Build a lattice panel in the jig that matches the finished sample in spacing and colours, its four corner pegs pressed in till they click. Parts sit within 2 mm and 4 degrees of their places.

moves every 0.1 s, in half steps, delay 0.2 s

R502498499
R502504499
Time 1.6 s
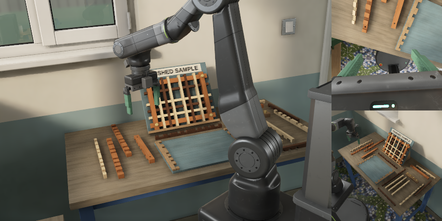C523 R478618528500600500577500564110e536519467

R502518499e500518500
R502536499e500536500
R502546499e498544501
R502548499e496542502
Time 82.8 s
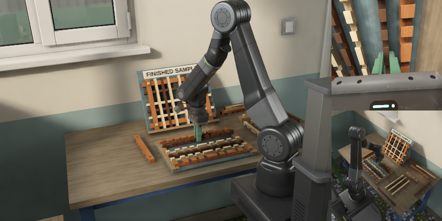C523 R529675574500600500470500595011e555541527

R497502499
R497502497
hold
R500500496500500500500
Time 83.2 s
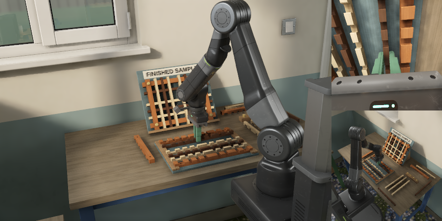C523 R529675574499600500470500595011e555541527

hold
R502498495
R504500494
R505500496
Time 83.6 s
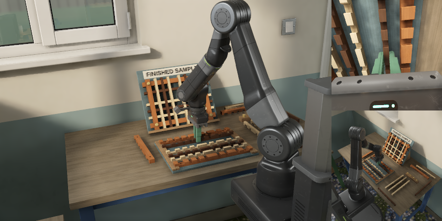C523 R529675574499600500470500595011e555541527

R505500498
hold
R502502499
hold
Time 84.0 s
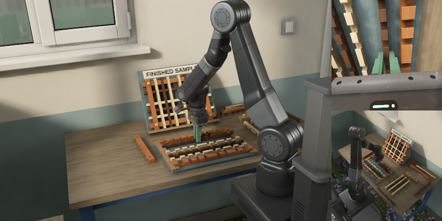C523 R529675574498600500470500595011e555541527

hold
hold
R501498497499500498514
R502498499499500498507
hold
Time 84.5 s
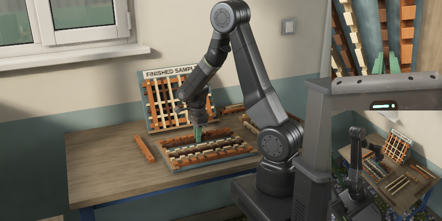C523 R529676574499600499470500595011e555541528

hold
hold
hold
hold
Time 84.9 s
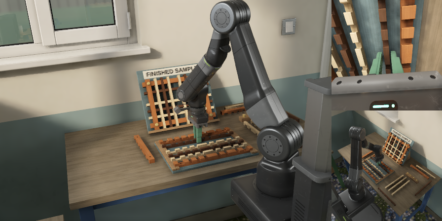C523 R529676574499600499470501595018e555541528

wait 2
R501488497
R499474498501498502500
R489454496501490502500
R473438494500476500520
R443436485502452499500
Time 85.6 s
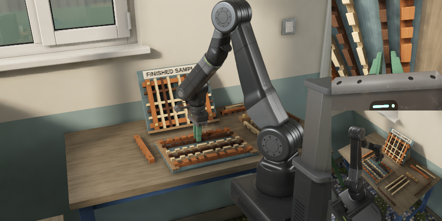C523 R529672574499600499469500595018e558539524

R416444478502428499500
R390464474500410500500
R372482473500400500500
R365494472500396500500
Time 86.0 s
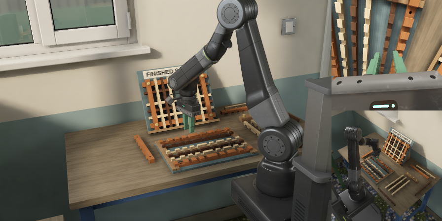C523 R514659570499600500432499574038e556538518

R366498469500396500500
R383500472500404500500
R406500475501416502500
R438498483499440503500
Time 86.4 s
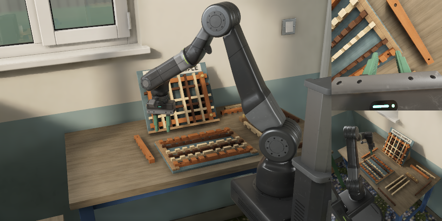C523 R485658564501600500400501506038e541545518

R463498490499464503500
R485498496501484502500
hold
R502498499
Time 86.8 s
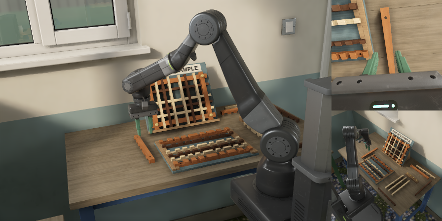C523 R473658561500600500406500466038e536547517

hold
R502502499
R504512498
R503524497
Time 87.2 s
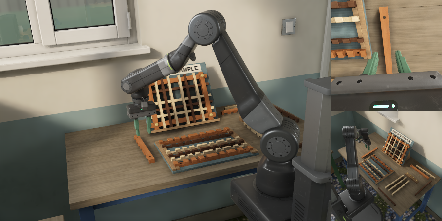C523 R472658561500600500406500466038e535548517

R503540497
R503554497
R503560497
R501558497
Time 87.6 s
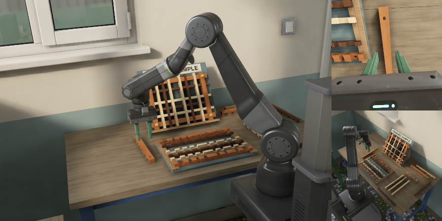C523 R473667561500600500406500466038e532550518

R501544497
R501526497
R502510499500500500500
hold
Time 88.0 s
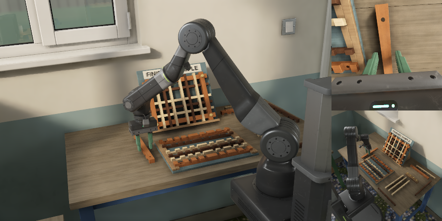C523 R472677560500600500406500466038e527554520

hold
hold
R502498499500500500462
hold
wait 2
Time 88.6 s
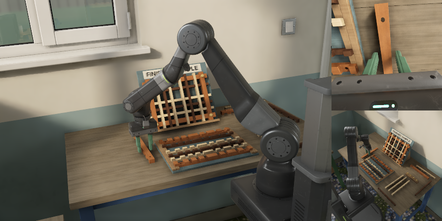C523 R473677561500600500406500466036e527555520

hold
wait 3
R504490498
R503478497
R503460497500504500500
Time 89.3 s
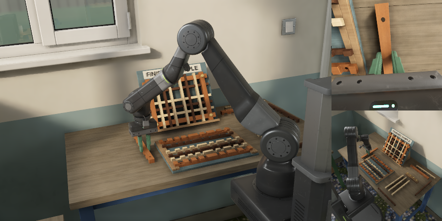C523 R473677560500600500406500466021e527554520

R503446497500510500500
R504448494500524500500
R506458489500542500500
R511474486500558500500
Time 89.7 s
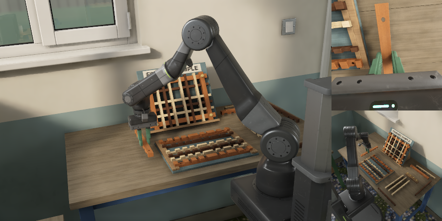C523 R473667560500600500403500475021e532550518

R518488486500570500500
R521496489500578500500
R524498490500580500500
R526500491500580500500
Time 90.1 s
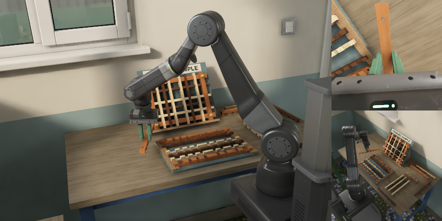C523 R476664557500600500403500525021e535547516

R527500492500580500500
R529498496500580500500
R530498498500580500500
R530498498500582500500
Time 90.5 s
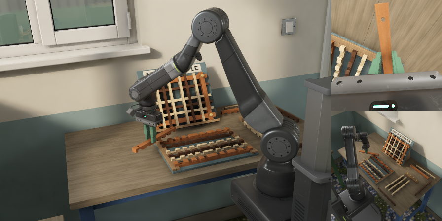C523 R481664555500600500435500576021e539545515

R528498499500582500500
R528498499500580500500
R528498499500580500500
R528498499499580498500
